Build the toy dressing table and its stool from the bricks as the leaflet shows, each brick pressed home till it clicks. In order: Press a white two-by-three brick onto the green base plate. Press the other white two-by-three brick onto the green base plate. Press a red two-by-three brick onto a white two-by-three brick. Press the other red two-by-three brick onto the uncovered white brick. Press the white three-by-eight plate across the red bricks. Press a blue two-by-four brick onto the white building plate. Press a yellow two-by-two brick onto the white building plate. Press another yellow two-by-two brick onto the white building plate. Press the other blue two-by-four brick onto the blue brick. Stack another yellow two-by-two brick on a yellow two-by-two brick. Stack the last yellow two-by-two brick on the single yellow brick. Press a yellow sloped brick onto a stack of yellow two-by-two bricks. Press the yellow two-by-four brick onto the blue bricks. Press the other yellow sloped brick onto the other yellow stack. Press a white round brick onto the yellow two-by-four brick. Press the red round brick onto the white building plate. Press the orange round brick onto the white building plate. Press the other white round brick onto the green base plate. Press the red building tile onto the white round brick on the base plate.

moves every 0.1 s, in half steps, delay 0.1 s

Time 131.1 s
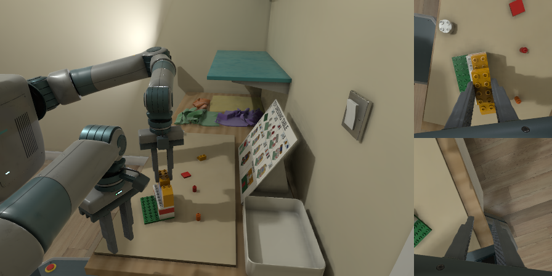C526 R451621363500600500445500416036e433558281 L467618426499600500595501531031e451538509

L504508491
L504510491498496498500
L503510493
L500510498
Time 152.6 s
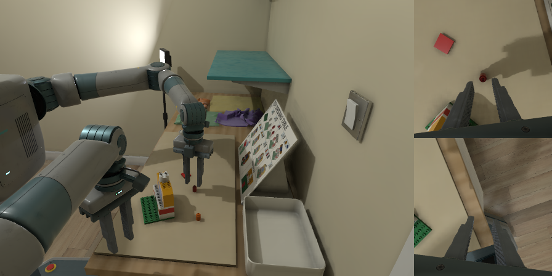C526 R451621363500600500445500416036e433558281 L490636445500600500595500468035e450555518

hold
hold
hold
L498498500500514500500
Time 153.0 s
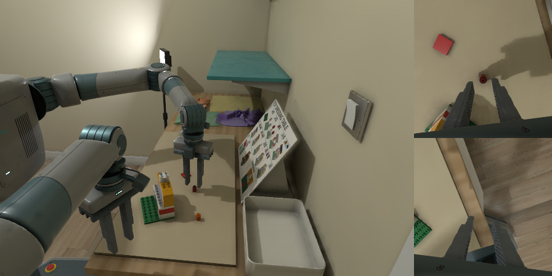C526 R451621363500600500445500416036e433558281 L490636445500600500594500467035e450555518

L498500500500530500500
L496510499500544500500
L496522501500548500500
L496532501498538500500
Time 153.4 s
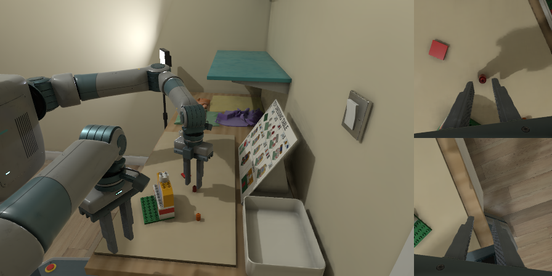C526 R451621363500600500445500416036e433558281 L490637445500600500588501452035e450555518

L498534502
L498526502
L498514500500502498465
hold
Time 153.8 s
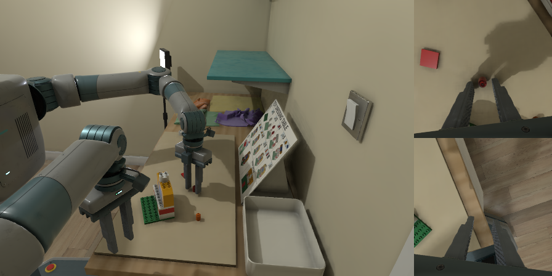C526 R451621363500600500445500416036e433558281 L490643445500600500581500441035e450559518

hold
L498498502500500500500
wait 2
L498478500
L498456500
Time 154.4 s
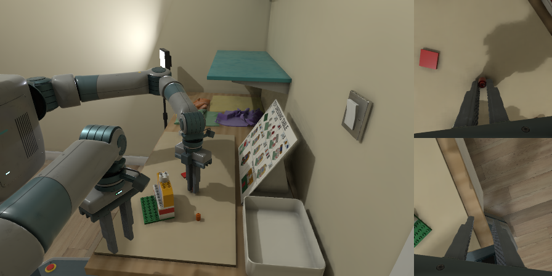C526 R451621363500600500445500416036e433558281 L490643445500600500581500441014e450559518

L494420499500502500500
L485394495500506500500
L465374489500516500500e492428500
L448364482500524500500
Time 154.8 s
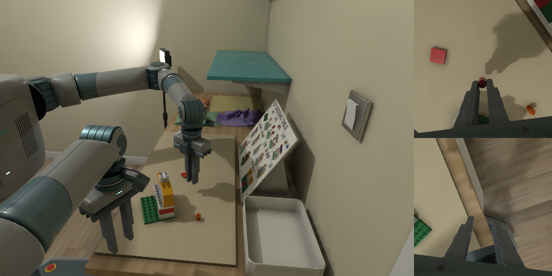C526 R451621363500600500445500416036e433558281 L488627444500600500579499438014e449551519

L437360478500530500500
L430362474502534502500
L418374470502538502500
L405394465502544502500
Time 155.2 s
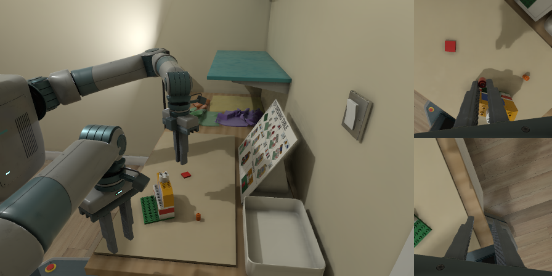C526 R451621363500600500445500416036e433558281 L479608440501600500568499427014e447541520

L389442460500552502500e497462485
L384498457500556502500e506490481
L403564465500548502500
L432610475500534502500
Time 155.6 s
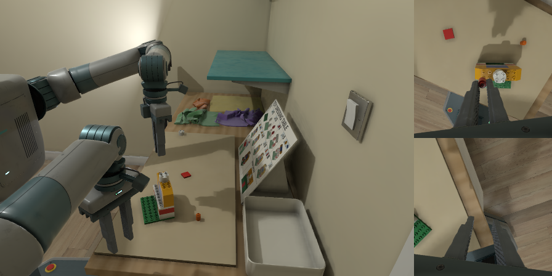C526 R451621363500600500445500416036e433558281 L460601433501600500541500409014e447534516

L460630486500520502500
L477628494
L488600498e513560494
L492572500
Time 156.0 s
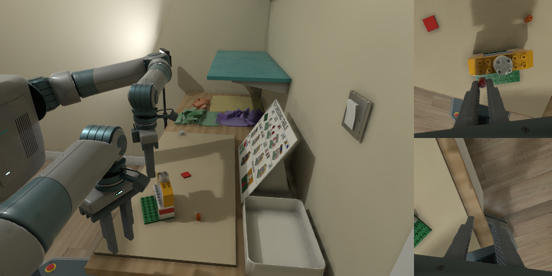C526 R451621363500600500445500416036e433558281 L455622431500600500533501406014e450547515

L496540501
hold
hold
hold
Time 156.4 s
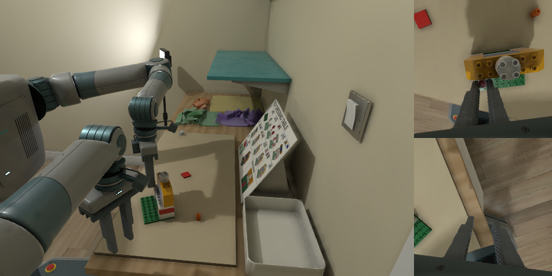C526 R451621363500600500445500416036e433558281 L455627431500600500533500406014e451549515

hold
L506500503
L511504504
L513506505
L509508504
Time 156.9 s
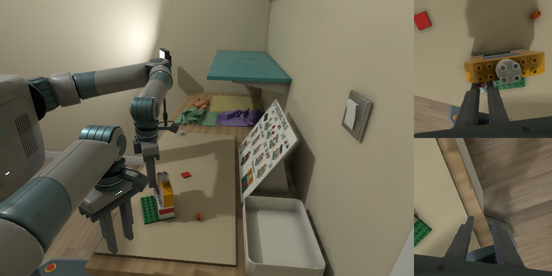C526 R451621363500600500445500416036e433558281 L456628431500600500533500406014e451550515

L504506501
L500506500
L498508500
L498510502
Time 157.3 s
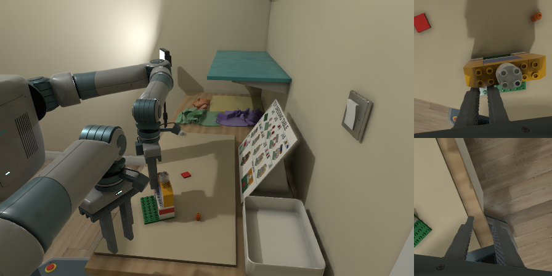C526 R451621363500600500445500416036e433558281 L457629431500600500533500406014e451551515

L498512502
L498516502
hold
hold
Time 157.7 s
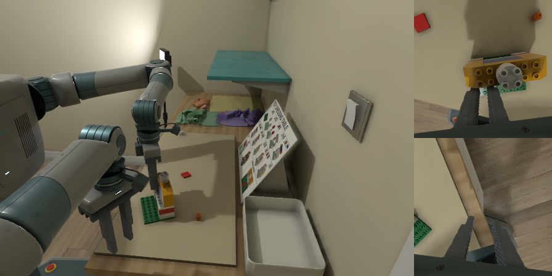C526 R451621363500600500445500416036e433558281 L457629431501600500533500406014e451551515

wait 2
L500514502
L498510502
L498506502
L498506500
L498504500
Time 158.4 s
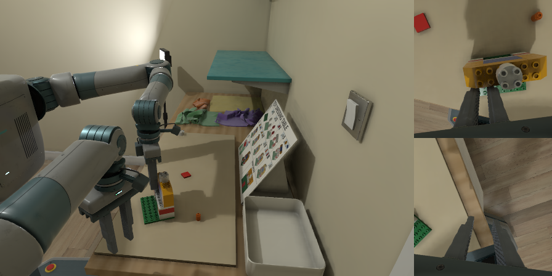C526 R451621363500600500445500416036e433558281 L457629431500600500533500406014e451551515

L496504501
L495504503
hold
L497504504
hold
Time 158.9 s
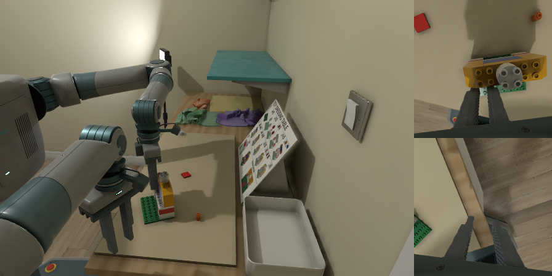C526 R451621363500600500445500416036e433558281 L457629431500600500533500406014e451551515

L499504504
hold
L500506502
L500506500
hold
L500504500
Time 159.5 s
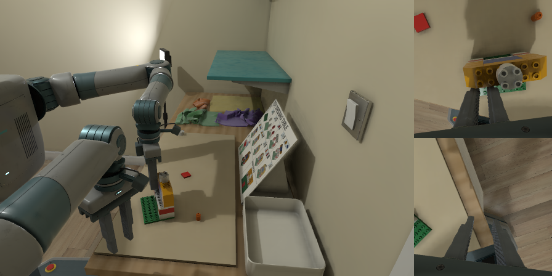C526 R451621363500600500445500416036e433558281 L457629431500600500533500406014e451551515

L500504498
L498504498
L496504497
hold
L494504499
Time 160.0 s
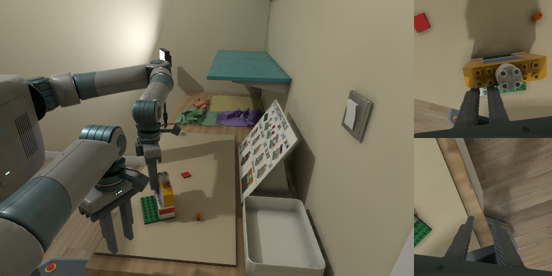C526 R451621363500600500445500416036e433558281 L457629431500600501533501406014e451551515

L492504498
L492504500
L493504505
hold
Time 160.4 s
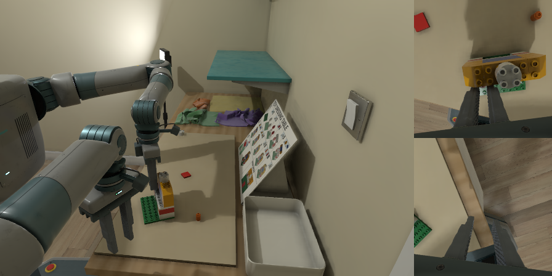C526 R451621363500600500445500416036e433558281 L457629431501600500533500406014e451551515

L497506507
L496506509
L498506510
L500504508
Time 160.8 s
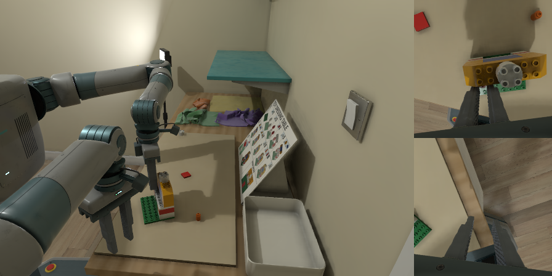C526 R451621363500600500445500416036e433558281 L457629431500600500533500406014e451551516

L502506509
L505506507
hold
L505504505
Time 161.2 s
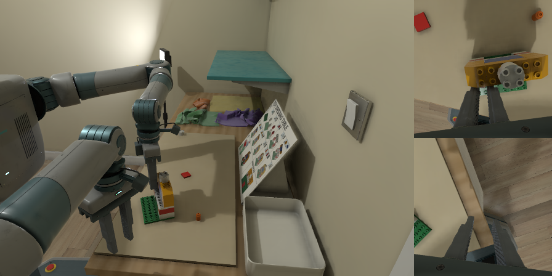C526 R451621363500600500445500416036e433558281 L457629432500600500533500406014e450552516

L506504501
hold
L508506500
L507506497
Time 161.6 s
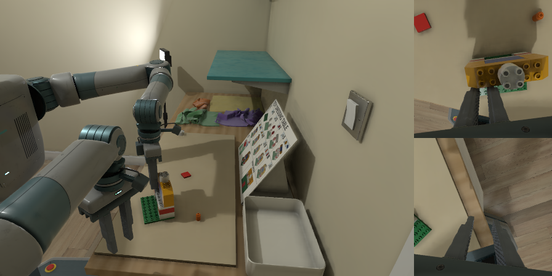C526 R451621363500600500445500416036e433558281 L457629432499600500533500406014e450552516

L505504495
L503504493
L503504493
L499504494
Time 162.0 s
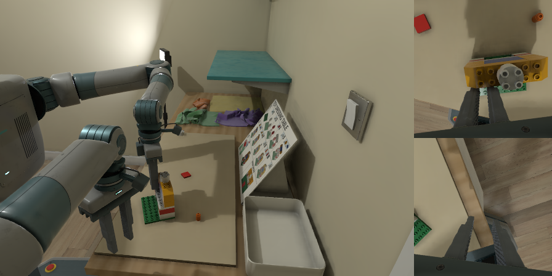C526 R451621363500600500445500416036e433558281 L458629432500600501533501406014e451552515

L498504500
hold
L496504501
hold
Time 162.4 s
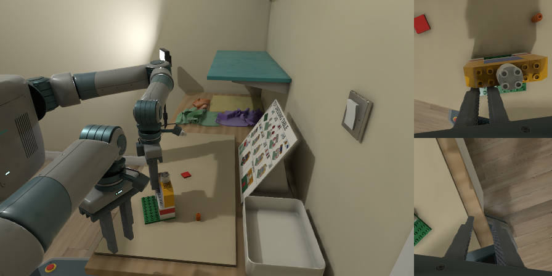C526 R451621363500600500445500416036e433558281 L458629431500600501533501406014e451551515

hold
L498502500
L498504500
L498506500
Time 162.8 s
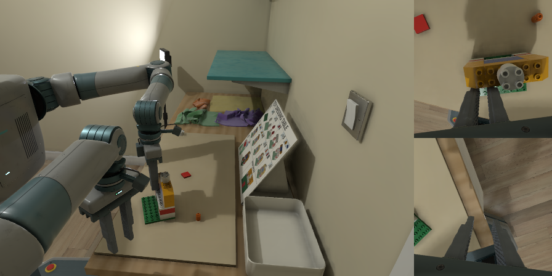C526 R451621363500600500445500416036e433558281 L458630431500600500533500406014e451552515

L498508500498498500500
hold
L498508500
L498510500498500502500
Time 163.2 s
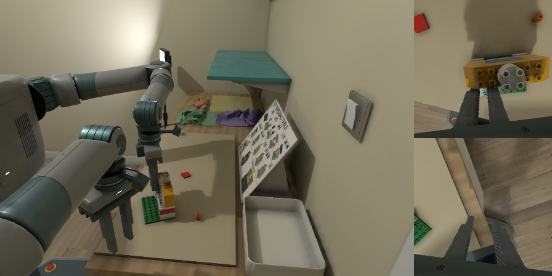C526 R451621363500600500445500416036e433558281 L458630431501600500534500406014e451552515

hold
L498512502
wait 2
L496510501
L500500502500500500500
hold
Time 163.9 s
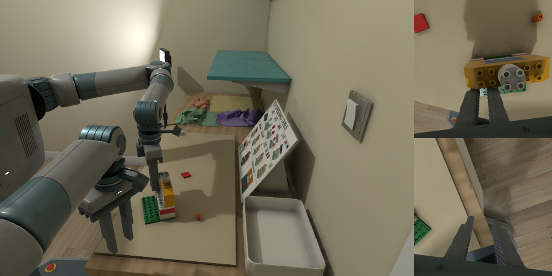C526 R451621363500600500445500416036e433558281 L458630431500600499534499406014e451553516

hold
hold
hold
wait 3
L500500500500500500514
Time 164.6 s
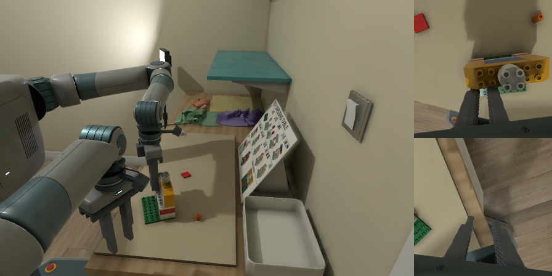C526 R451621363500600500445500416036e433558281 L458630431500600499534499406014e451553516

hold
hold
hold
R499498504500498500500 L496498501
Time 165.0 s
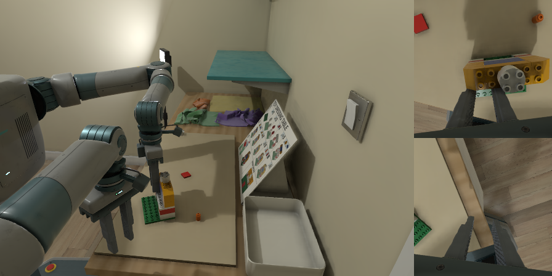C526 R451621363500600500445500416036e433558281 L458630431500600499534500406028e451553516

R511496514500492500500
R527494532500482500500 L498494502
R550490557500468500500 L500478502
R572488579500456500500 L500452502500500498500
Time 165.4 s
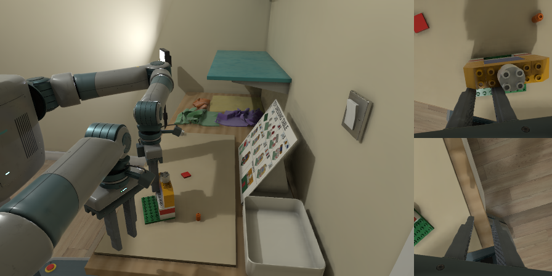C526 R454620366499600500450500413036e434558283 L458630431500600500534500406028e451553516

R589490597500446498500 L500414502
R597494608500440498500 L497382504
R602500613500436498500 L500366522500496500500e476420518
R604510614500434498500 L501370547500490500500
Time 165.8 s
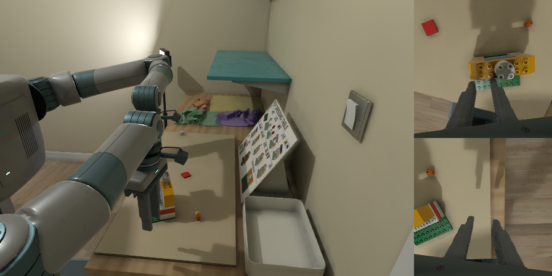C526 R468619381499600500479500402036e445558297 L458616432501600500534499406028e450546516

R603526611500436498500 L503408592500482500500
R598546606500440498500 L506454629500474500524
R584566592501448496500 L509494654500468502500
R569578574501456496500 L509514665502466502500e412528630
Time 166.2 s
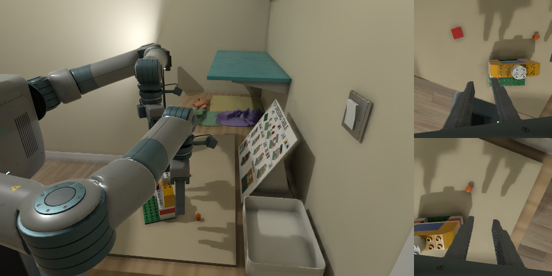C526 R485624400498600500514500401036e455560318 L459602447501600499544499410049e442537527

R549574552501468496500e516536564 L509522665502466500500e405532624
R532556533501480496500 L509526665502466500500e401534613
R517532516501490496500 L509528665502466500500e396538608
L509530665502466500500
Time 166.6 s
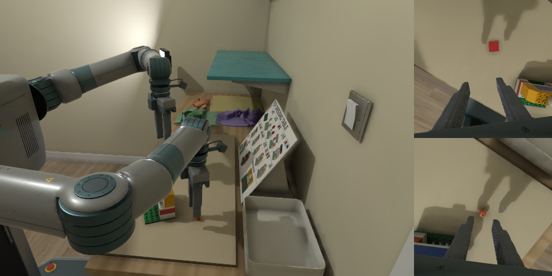C526 R493635408499600499532500405036e459566331 L461606474500600499561499420052e426542549

L509532665502466500500
L509532663502466500500
L509534663502466500500
L509536663502466498500
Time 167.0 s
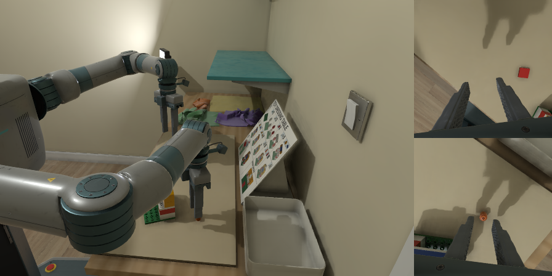C526 R494636409500600500533500405036e459567332 L463612505500600499576500436052e404551566

L509536665502466498500e414528545
L509538663502466498500e426524535
L509540663502466498500e434518528
L510542661502466498500e445522522
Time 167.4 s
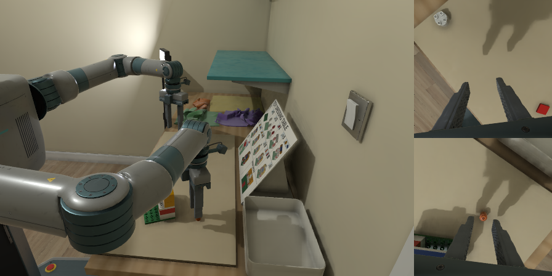C526 R494636409500600500533500405036e459567331 L465618529500600499586500449052e393554572

L511544663502466498500e456518516
L510544659502466500500e467520512
L509550644502470498500e482518507
L507556624502474498500
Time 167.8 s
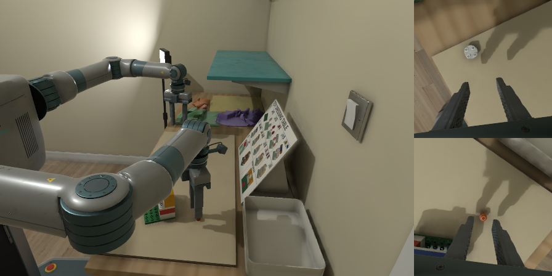C526 R494636409500600500533500405036e459567331 L466626556500600499594500467052e384558575

L505558580
L504552542502492498500
L504534513
hold
